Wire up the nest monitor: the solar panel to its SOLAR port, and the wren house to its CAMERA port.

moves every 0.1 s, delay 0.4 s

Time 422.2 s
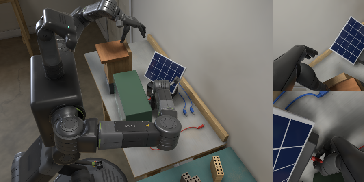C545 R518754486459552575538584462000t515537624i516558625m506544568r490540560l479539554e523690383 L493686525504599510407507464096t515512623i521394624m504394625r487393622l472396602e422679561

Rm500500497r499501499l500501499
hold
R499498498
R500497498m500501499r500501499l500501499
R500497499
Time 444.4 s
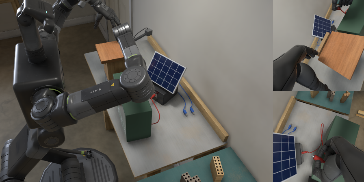C545 R502699482522582553523549416002t518534606i518557608m507544567r490542560l478540554e497650401 L457683541492600506403491525096t515512623i521394624m504394625r487393622l472396602e392679584

B450507501
R494497501 B443508500
L500499499 B442508500
B446508500
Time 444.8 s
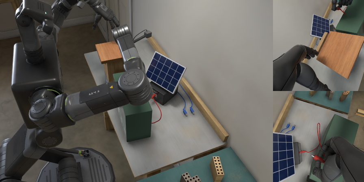C545 R494700479521582554522550416002t518534606i518557608m507544567r490542560l478540554e487650400 L450683538491599506404490525096t515512623i521394624m504394625r487393622l472396602e380678582

B452507500
B462505500
B474503500
B487502500
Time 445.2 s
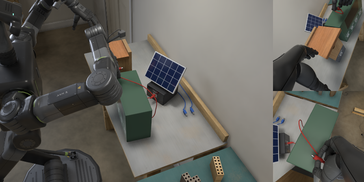C545 R470699477522582554523549416002t518534606i518557608m507544567r490542560l478540554e463650397 L425683535492600506404491525096t515512623i521394624m504394625r487393622l472396602e357679579

hold
hold
hold
hold
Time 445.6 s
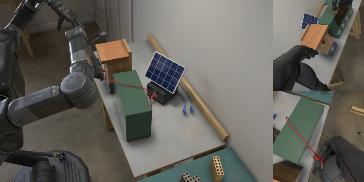C545 R455699474522581554523549416002t518534606i518557608m507544567r490542560l478540554e451650395 L410682533492600506404491525096t515512623i521394624m504394625r487393622l472396602e345679577

hold
hold
hold
hold
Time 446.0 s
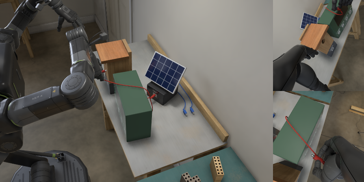C545 R458700475521582554522549416002t518534606i518557608m507544567r490542560l478540554e451650395 L413683533491599506404490525096t515512623i521394624m504394625r487393622l472396602e345679577

hold
hold
hold
hold
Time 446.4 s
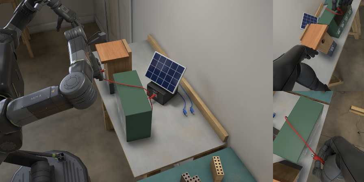C545 R457700475521582554523549416002t518534606i518557608m507544567r490542560l478540554e451650395 L412683533492599506404491525096t515512623i521394624m504394625r487393622l472396602e345679577

hold
hold
Rt499502499
hold
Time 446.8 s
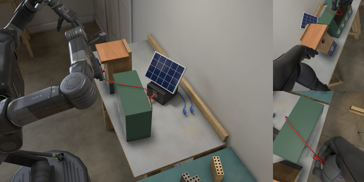C545 R457700475521582554523549416002t518534606i518557608m507544567r490542560l478540554e451650395 L412683533492599506404490525096t515512623i521394624m504394625r487393622l472396602e345679577

hold
hold
R493501499
R486503500
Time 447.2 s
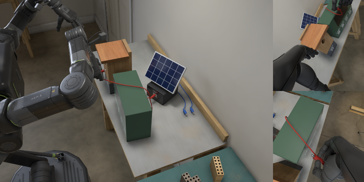C545 R457700475521582554522549416001t517534606i518557608m507544567r490542560l478540554e451650395 L412683533492599506404490525096t515512623i521394624m504394625r487393622l472396602e345679577

R478505501
R471506501500501499500
R468506501
R467505501501501499500
